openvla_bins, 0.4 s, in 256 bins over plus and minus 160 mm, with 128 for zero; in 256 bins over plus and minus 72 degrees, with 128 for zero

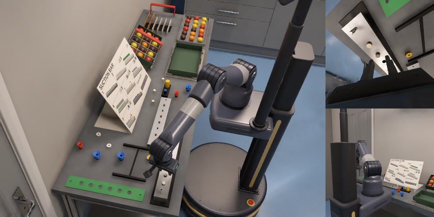R 12 259 1354, 8 50 86, -89 -35 29, 34. Base. Camera 1213, 5 -71 -71

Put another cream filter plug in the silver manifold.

119 68 160 124 134 141 78 128 128 128
